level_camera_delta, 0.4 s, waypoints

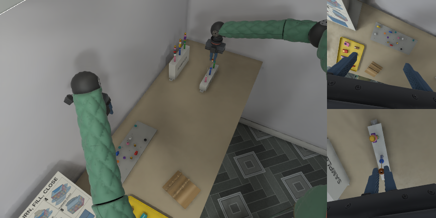R 292 945 1107, 0 100 0, 88 0 -47, 13. L -246 702 465, 0 100 0, 33 0 94, 110. Base. Camera 1123, -2 80 60, 100 2 0

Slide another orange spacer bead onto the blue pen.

R499505498500500500498 L500500500500500500500 B500500500
